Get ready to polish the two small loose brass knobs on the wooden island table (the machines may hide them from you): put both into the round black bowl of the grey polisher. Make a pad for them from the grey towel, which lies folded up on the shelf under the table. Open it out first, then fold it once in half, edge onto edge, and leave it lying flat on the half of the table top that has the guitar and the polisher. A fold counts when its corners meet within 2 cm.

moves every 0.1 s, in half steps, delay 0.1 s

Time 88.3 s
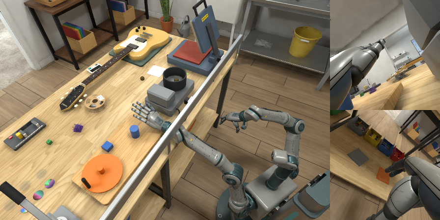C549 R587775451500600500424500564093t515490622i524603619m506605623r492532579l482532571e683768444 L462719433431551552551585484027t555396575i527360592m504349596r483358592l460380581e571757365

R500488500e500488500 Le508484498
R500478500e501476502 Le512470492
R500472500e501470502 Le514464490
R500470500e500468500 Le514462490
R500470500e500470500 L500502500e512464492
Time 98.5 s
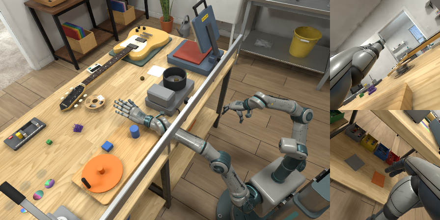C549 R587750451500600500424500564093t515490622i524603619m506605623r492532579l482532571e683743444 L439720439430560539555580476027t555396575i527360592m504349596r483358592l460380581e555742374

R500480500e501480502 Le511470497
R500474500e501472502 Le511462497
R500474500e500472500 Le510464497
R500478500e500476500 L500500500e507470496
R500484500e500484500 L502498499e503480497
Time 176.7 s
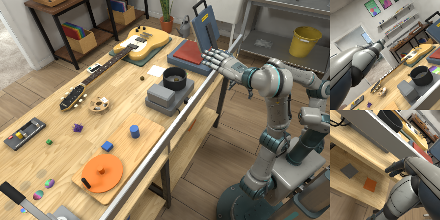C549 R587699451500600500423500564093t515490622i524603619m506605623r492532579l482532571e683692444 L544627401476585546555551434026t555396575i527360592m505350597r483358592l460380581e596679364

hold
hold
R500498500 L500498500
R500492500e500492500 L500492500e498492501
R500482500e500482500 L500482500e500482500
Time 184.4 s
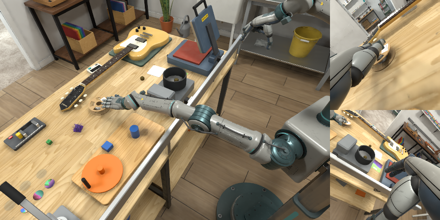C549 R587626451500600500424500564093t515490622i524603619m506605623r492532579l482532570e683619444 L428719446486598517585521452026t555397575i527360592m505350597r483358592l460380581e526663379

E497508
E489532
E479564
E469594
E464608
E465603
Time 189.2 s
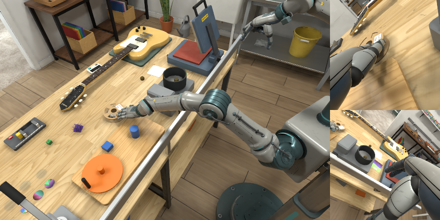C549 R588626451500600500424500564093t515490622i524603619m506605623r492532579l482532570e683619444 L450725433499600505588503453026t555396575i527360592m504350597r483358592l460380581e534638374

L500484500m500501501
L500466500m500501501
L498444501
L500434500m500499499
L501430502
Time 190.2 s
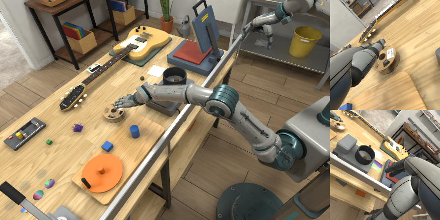C549 R588626451500600500424500564093t515490622i524603619m506605623r492532579l482532570e683619444 L450705433499600505588503453026t555396575i527360592m504350597r483358592l460380581e539631371

hold
Lm500499499
Lt511507504i499505505m500501501r500501501
Lt522532520i499512513m501509510r501521518l500506507
Lt513561537i497526522m502526520r503567525l504534521
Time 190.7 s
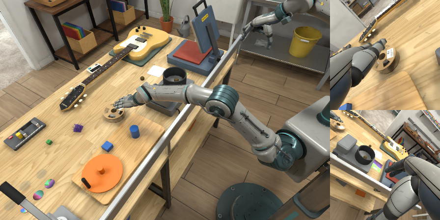C549 R587626451500600500424500564093t515490622i524603619m506605623r492532579l482532570e683619444 L450705433499600505588503453029t562400577i527362595m504351598r483359593l460380581e539631371

Lt480582543i498526519m502538522r506594502l515569512
Lt444582528m501531515r507583472l519575486
Lt444555511i499513506m500520506l512552471
Lt467527499m500509502r501516476l510520475
Lt489512497r502505489l506503492
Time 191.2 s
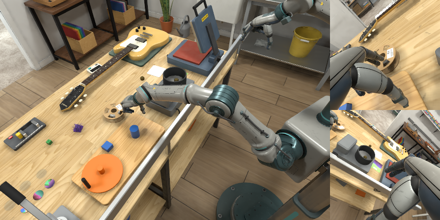C549 R587626451500600500424500564093t515490622i524603619m506605623r492532579l482532570e683619444 L450705433499600505588503453093t518505624i524395618m506393623r490466584l480466575e539631371

Lr501502494l502501496
L500500504504500500500t497503498
L501498518511498499500t498501499r500501498
L502494533520494498500t499500500l501500499
L504490548530490497500
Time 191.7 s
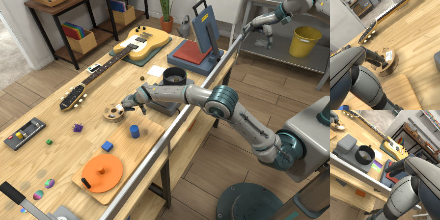C549 R587626451500600500424500564093t515490622i524603619m506605623r492532579l482532571e683619444 L450705435500599510589505454093t515510622i524396619m506395623r491468579l481468571e538631371

L504484562540486494500e497506504
L502476570551480493500e498508508
L497468573557474491500e496508505
L490460569562466489500e493510504
L481458556566458487500e493510504
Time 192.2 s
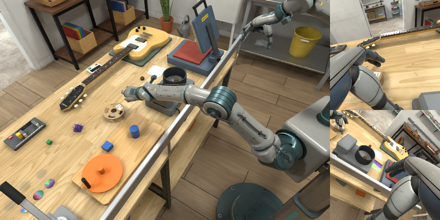C549 R587626451500600500424500564093t515490622i524603619m506605623r492532579l482532570e683619444 L450698455501585553596514476093t515510622i524396619m506395623r491469578l481468571e537633372

L473460542568450483500
L469466526567444477500t505500500e492514507
R501500502 L463480504564436472500e491514505
L462498480561428466500e491514505
L464510460557424462500e493512504
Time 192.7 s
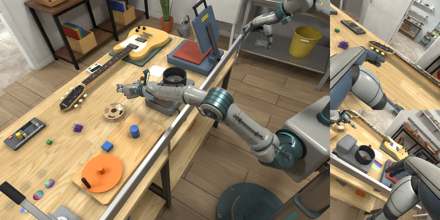C549 R588626451500600500424500564093t515490622i524603619m506605623r492532579l482532570e683619444 L440687462470537588591485538093t515510622i524396619m506395623r491469578l481468571e535637374

L471520447554424457500e495512503
L477518442555426454500e496508502
L484514442555430454500e499502503
L493510449553434455500e501500502
L501508456552440458500e500500500
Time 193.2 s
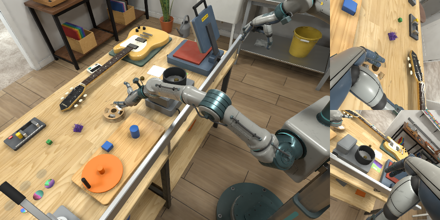C549 R587626451500600500424500564093t515490622i524603619m506605623r492532579l482532571e683619444 L433691448430519569542433561093t515510622i524396619m506395623r491469578l481468571e534638374

L510510465549444460500e502498499
L516510475544450460500e500498500
L522512486539458463500
L523512492534462466500e500502500
L523508496528470471500e502500504
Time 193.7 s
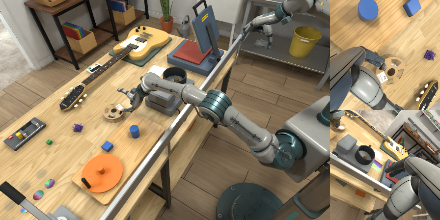C549 R588626451500600500424500564093t515490622i524603619m506605623r492532579l482532570e683619444 L436695439412527540486406532093t515510622i524396619m506395623r491469578l481468571e534638373

L522506502521478477500e501498502
L517504502517482481500
L513502502511488487500
L505502502505496493500
hold
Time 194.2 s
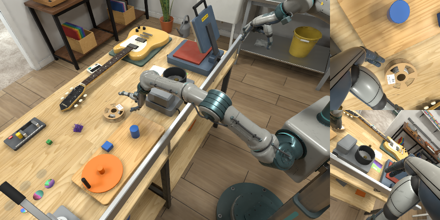C549 R587626451500600500424500564093t515490622i524603619m506605623r492532579l482532570e683619444 L441696439412538529464407512093t515510622i524396619m506395623r491469578l481468571e534638373

L500502500500500500500
L499500498
hold
hold
L499538510499490503500t500495500i500504502m500505500
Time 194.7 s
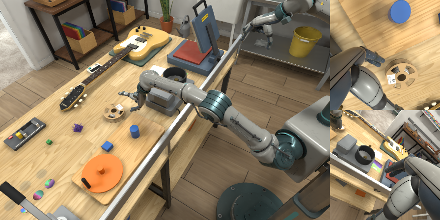C549 R587626451500600500424500564093t515490622i524603619m506605623r492532579l482532570e683619444 L441696439412538529464407512093t515510622i524396619m506395623r491469578l481468571e534638373

L498572517499482503500t500487500i500511503m500512500
L494578519501482502500m500512500
L493568516501486502500t500488500i500509502m500512500
L491554509t500488500i500511501m500512500e499540530
L489540504500496500500t500489500i500518501m500512500
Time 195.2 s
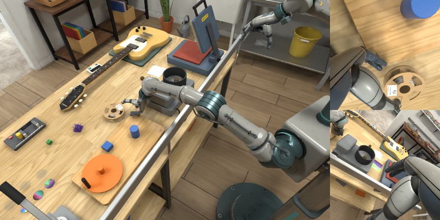C549 R587626451500600500424500564093t515490622i524603619m506605623r492532579l482532570e683619444 L439713443408536518465407507068t515495622i524412623m506411623r491469578l481468571e533647382

L489532501i500513500m500512500
L487530501t500495500i500513500m500511500
Lt500495500i500505500m499506500
Lt500493500i500504500m500502500
Lt500492500m500499500
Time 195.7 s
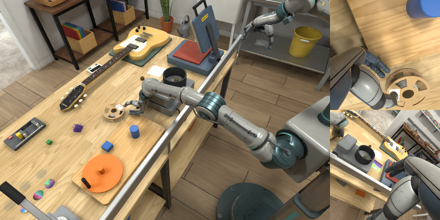C549 R588626451500600500424500564093t515490622i524603619m506605623r492532579l482532570e683619444 L440716443409539517462408506038t515483622i524428623m506431623r491469578l481468571e533652384

L483516498t500501500m500500499r500500499
Lt500496498i500504499m500502499r500501496l501501497
L485510497t500495498m500502499l502501496
L488494495m500501500r500501496
L488476495499504507500t500498500r500501497l501500498
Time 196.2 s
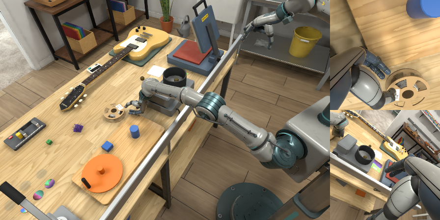C549 R588626451500600500424500564093t515490622i524603619m506605623r492532579l482532570e683619444 L440715443409538517462408506027t515476621i524433622m506433622r491470575l482469568e533652384

L484462495501512511500t500504501i500494501m500494501r500500499l501500500
L478456494503518514500t500508501i500490501m500490501r500499502l500499502
L475462491502520512500t500521501i500478500m500476501r500499503l500499504
L476472493503518510500t500509501i500491500m500491500r500499503l500499502
L482488496501510506500t500513500i500487499m500486500l500499502
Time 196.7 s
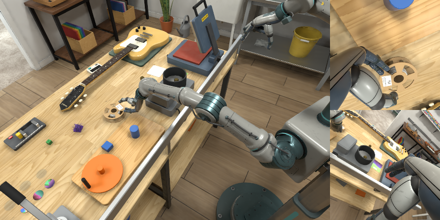C549 R588626451500600500424500564093t515490622i524603619m506605623r492532579l482532570e683619444 L433705442409528530473404509059t515490622i524416623m506415623r491469577l482468569e532646377

L493496499t500519500i500481497m500481500
Lt500519500m500480500
Li500488497
Ll501500501
hold
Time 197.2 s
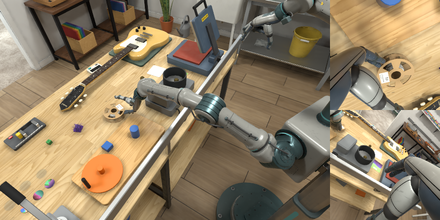C549 R588626451500600500424500564093t515490622i524603619m506605623r492532579l482532570e683619444 L433704442409527532474404509093t515509622i524397619m506396623r492469578l482467570e531646377

L496498500501504497500
L484486500500512496500
L472478499498518496500
L462486501497520495500
L459498500497518495500
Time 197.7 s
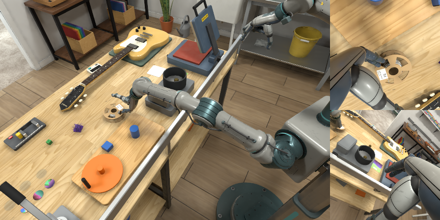C549 R588626451500600500424500564093t515490622i524603619m506605623r492532579l482532570e683619444 L429701442413530540473405513093t515510622i524397619m506395623r492468578l482468570e529649375

L470510499499512498500
L484514500500508500500
L493514499
L497514499
hold
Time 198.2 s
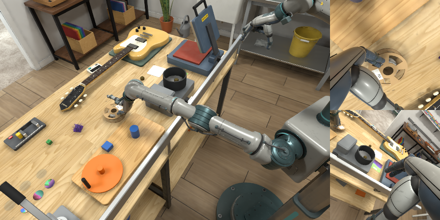C549 R588626451500600500424500564093t515490622i524603619m506605623r492532579l482532570e683619444 L423705441418533547472405516093t515510622i524397619m506395623r492468578l482468570e526661378

hold
hold
hold
L500504500
L500508500
hold
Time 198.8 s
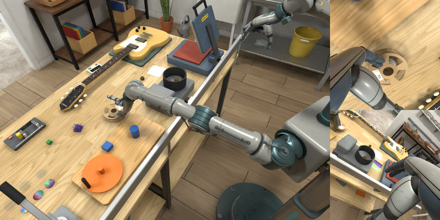C549 R588626451500600500424500564093t515490622i524603619m506605623r492532579l482532570e683619444 L423705442418532547472405516093t515510622i524397619m506396623r492468578l482468570e526662378

hold
Lm500497500
Lm500496499
L501504502
L504504507m500495499
L507504512500504500500i500498500m500495499
L513504520500506500500m500494499
L519504526500508500500
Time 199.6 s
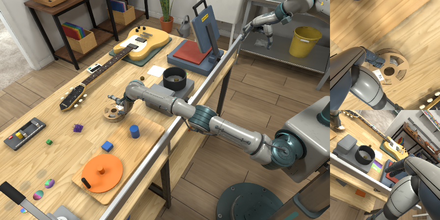C549 R588626451500600500424500564093t515490622i524603619m506605623r492532579l482532570e683619444 L424706443418532547472405516093t515510622i524397619m507397623r492468578l482468570e526661378

L521504534499510498500m499493498
L522504536499510498500
L522504536502510499500m499493498
L524504535502510499500
L523504533500510500500m499493499
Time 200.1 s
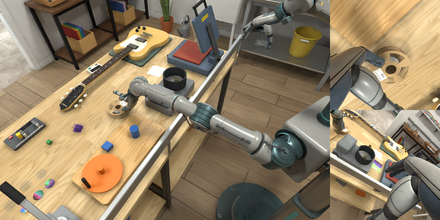C549 R588626451500600500424500564093t515490622i524603619m506605623r492532579l482532570e683619444 L429706451422532554473405519093t515510622i524397619m507397623r492468578l482468570e528660380

L521504534500510500500m499492499
L520504532500508500500
L516506525500508500500
L511506519i500501500
L507506512499504498500m498492498
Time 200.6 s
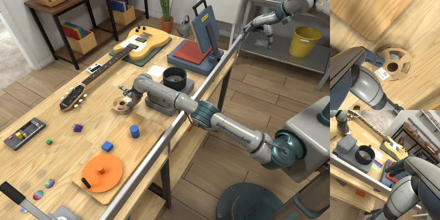C549 R588626451500600500424500564093t515490622i524603619m506605623r492532579l482532570e683619444 L435705459427532560475405520093t515510622i524396619m507396623r492468578l482468570e529660382

hold
Lm499491497
L502506504
hold
hold
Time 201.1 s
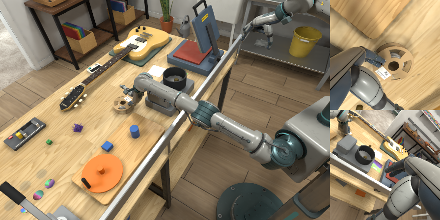C549 R588626451500600500424500564093t515490622i524603619m506605623r492532579l482532570e683619444 L436705460428533561475405521093t515510622i524397619m506396623r492468578l482468570e529660383

L501506506500504500500
L506506511501510502500m499491498
L509506516501514502500m499491498
L510506518501516502500
L507506517502514499500m499491498
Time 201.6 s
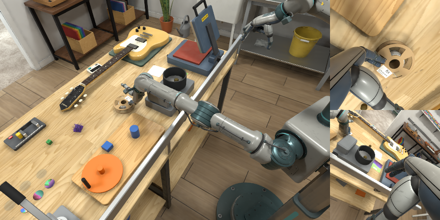C549 R588626451500600500424500564093t515490622i524603619m506605623r492532579l482532570e683619444 L437705463432531567478405522093t515510622i524397619m506395623r492468578l482468570e529660382

L505506513502510499500
L504508507500506500500
hold
hold
L501498490498498496500t500495500i500504502m500500499
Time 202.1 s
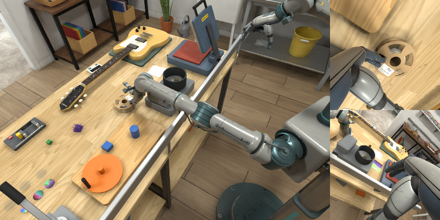C549 R588626451500600500424500564093t515490622i524603619m506605623r492532579l482532570e683619444 L439705465437531571480405523093t515510622i524397619m506395623r492468578l482468570e529661382

L505492477499494494500t500496501i500502501m500501500r500500499l500500499
L510492465500490491500t500493501i500503501m501505501r500501496l501501497e496454468
L520496457498488488500m500505501l501501496e500450466
L523504455497488486500t500495501i500502501m500505501r500501496l502501496
L521508463497488486500t500495499i500507502m500509500r500500502l500499503
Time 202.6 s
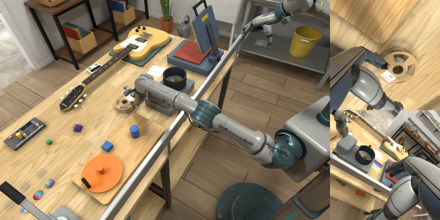C549 R587626451500600500423500564093t515490622i524603619m506605623r492532579l482532570e683619444 L442704457434537566471407523087t515502623i524401620m506399623r492469575l482469567e528652376

L513514479497490486500t499494499i500507502m500510500
L510520492497492486500t499494498i500510502m500510499
L506524499497494486500t500492499i500512501m500510499
L505522502498494488500t500491500i500511501m500511500
L504512503498496492500t500492500i500512500m500512500
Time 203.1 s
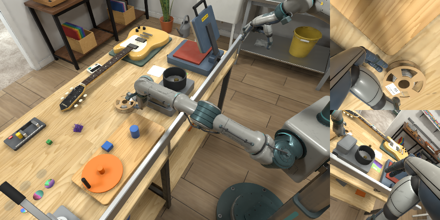C549 R587626451500600500424500564093t515490622i524603619m506605623r492532579l482532570e683619444 L445710452435547559457413522063t515492622i524415623m506414623r492469578l482468570e527651374

L503504501t500493500i500511500m500512500
Lt500494500i500509500m500512500
Lt500494500i500512500m500512500
Lt500493500i500507500m500505500
Lt500492500i500506500m500505500
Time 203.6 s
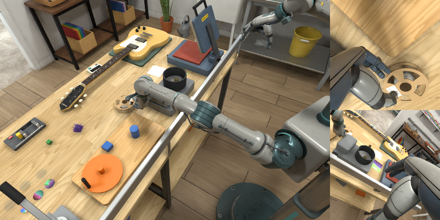C549 R587626451500600500424500564093t515490622i524603619m506605623r492532579l482532570e683619444 L445711452435549558455414522034t515481622i524432623m506433623r492469578l482468570e527652375

Lt500491500
Lt500498499i500503499m500503499
Lt500495498i499505499m500504499r500501497l501500498
L500502500t500495500i500501500m501500500r499500500l500500501
L502516499500498500500t500496500i500501500m500501500r500500499l500500501
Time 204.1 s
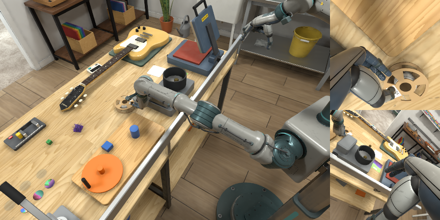C549 R587626451500600500424500564093t515490622i524603619m506605623r492532579l482532570e683619444 L445711452435549558455414522019t515473621i523438623m506438622r492469577l482468569e527652375

L502530499500494500500t500494499i500502500m500502499r500501497l501501498
L500536500t500499500i500498500m500499500r500499500l500500501
L496534502r500499501
L492524507l500499502
L487514509
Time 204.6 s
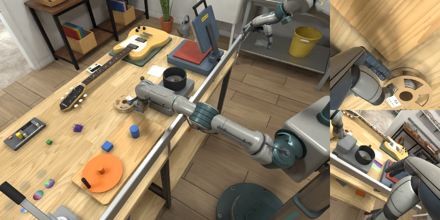C549 R587626451500600500424500564093t515490622i524603619m506605623r492532579l482532570e683619444 L445719452434549556454414521017t515469621i523436623m506437622r491468578l481468570e527655376

L485508510
L485504510
L490502510
L492502507
hold
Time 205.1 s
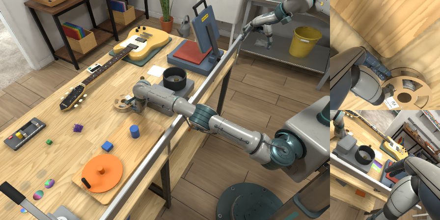C549 R587626451500600500424500564093t515490622i524603619m506605623r492532579l482532570e683619444 L442720455434549556454414521017t515469622i523436623m506437622r492468578l482468570e527663382

hold
hold
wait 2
L506482494501502502500
L513464486
L515446478504502503500
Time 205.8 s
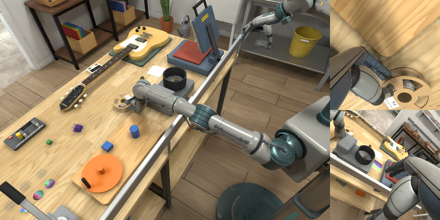C549 R587626451500600500424500564093t515490622i524603619m506605623r492532579l482532570e683619444 L442719455434549557455413521017t515469622i524436623m506437622r492468578l482468570e527662381

L513436474506502506500
L514426467508498511500e509420438
L513428461510492515500
L511454474508494510500
L504486491
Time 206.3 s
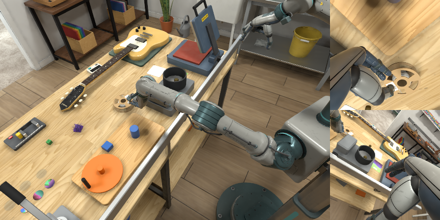C549 R588626451500600500424500564093t515490622i524603619m506605623r492532579l482532570e683619444 L446699446428537559463408513017t515469622i524436623m506437622r492468578l482468570e529640363

hold
hold
hold
L502498499
L502496499
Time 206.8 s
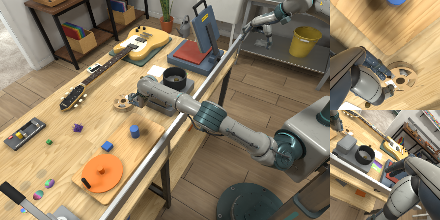C549 R587626451500600500424500564093t515490622i524603619m506605623r492532579l482532570e683619444 L446699446428537559463408513017t515469622i524436623m506437622r492468578l482468570e529640363

hold
L500500500
hold
hold
hold
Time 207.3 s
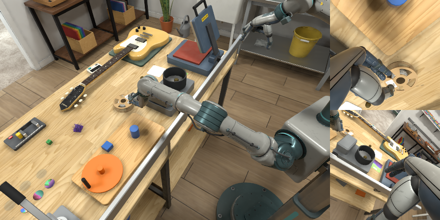C549 R587626451500600500424500564093t515490622i524603619m506605623r492532579l482532570e683619444 L446699446428537559463408513017t515469622i524436623m506437622r492468578l482468570e529640363

L495498498499500503500
L484496495496502509500
L470494491491504521500
L458488489487506530500
L446480489483510539500e499504510
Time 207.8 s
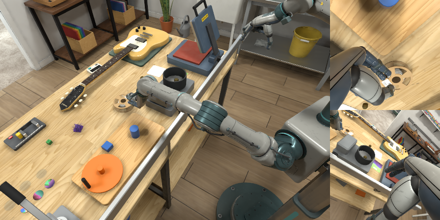C549 R587626451500600500424500564093t515490622i524603619m506605623r492532579l482532570e683619444 L442698445426533559471406517017t515469622i524436623m506437622r492468578l482468570e529640364

L437470489479514548500e499506510
L435460494475520555500e501506515
L438450504470526562500e504506520
L448442517465532565500e504506520
L462442530460538568500e504508523
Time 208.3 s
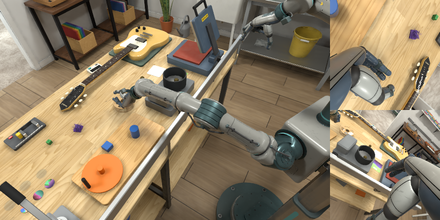C549 R587626451500600500424500564093t515490622i524603619m506605623r492532579l482532570e683619444 L426688443426511566520410538017t515469622i524436623m506437622r492468578l482468570e529642368

L476448543457546567500e505510525
L493460554451550561500e506510527
L510474560445554558500
L524494564438556553500
L532516558436556545500
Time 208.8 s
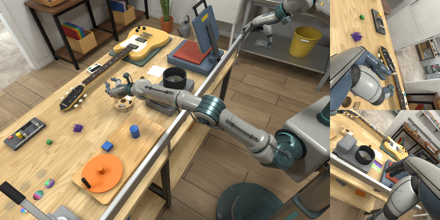C549 R587626451500600500424500564093t515490622i524603619m506605623r492532579l482532570e683619444 L423676457457510590581461543017t515469622i524436623m506436622r492468578l482468570e531644374

L536536549434554538500
L534552534431550533500e504518520
L533560518433542528500e502514517
L526562502435536522500e503512514
L520558491438532520500e503510514
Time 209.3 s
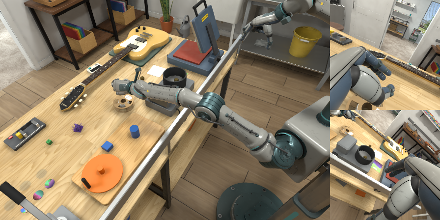C549 R587626451500600500424500564093t515490622i524603619m506605623r492532579l482532570e683619444 L433688468488557581599511507017t515469622i524436623m506436622r492468578l482468570e532648380

L514552483445524516500e503510514
L510544481452518513500e504508511
L505532479462514510500
L502520483473510506500
L501512490486504503500
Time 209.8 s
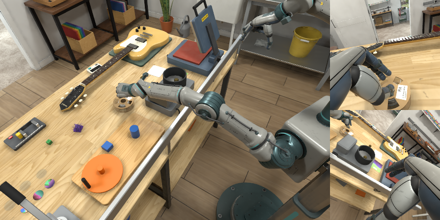C549 R587626451500600500424500564093t515490622i524603619m506605623r492532579l482532570e683619444 L437702462492588547595521477017t515469622i524436623m506436622r492468578l482468570e533650384

L501506497494500501500
hold
hold
hold
hold
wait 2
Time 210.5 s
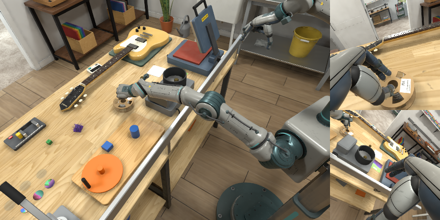C549 R587626451500600500424500564093t515490622i524603619m506605623r492532579l482532570e683619444 L437704461491591541594521474017t515469622i524436623m506436622r492468578l482468570e534651385

L498500501
hold
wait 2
Lt500502501i500497500m500499500
Lt499515504i501483500m500490501r499499504l500499502
Lt498537502i501458493m500466499r497482525l499495512
